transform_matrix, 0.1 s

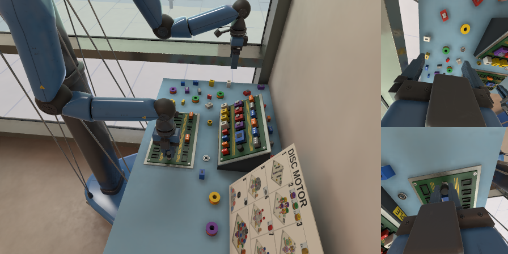R 307 -175 49, 0 0 -100, -100 1 0, 21. L 550 275 207, 0 0 -100, 0 -100 0, 94. Base. Camera 452 -717 761, -8 69 -72, 99 10 0
right matrix: -0.007 -1.000 -0.002 0.307 -1.000 0.007 -0.003 -0.175 0.003 0.002 -1.000 0.049; gripper: 0.021
left matrix: 1.000 0.000 0.000 0.550 0.000 -1.000 0.000 0.275 0.000 0.000 -1.000 0.207; gripper: 0.094
base: 0.000 0.000 0.000

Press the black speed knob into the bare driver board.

right matrix: -0.007 -1.000 -0.002 0.308 -1.000 0.007 -0.003 -0.175 0.003 0.002 -1.000 0.048; gripper: 0.000
